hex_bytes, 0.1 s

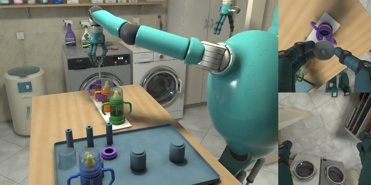R 499 243 1577, 0 100 0, -79 0 -62, 126, tips 0 -75 146, 12 74 147, -12 74 147. L -208 356 1334, 0 100 -2, 55 1 83, 36, tips 0 27 145, 12 -27 146, -12 -27 146. Base. Camera 580, 0 37 93, 100 0 0

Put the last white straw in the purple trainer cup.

800800800800800800000800800800800800800800800800805800907800800800D43800800800800800800800800800800800800
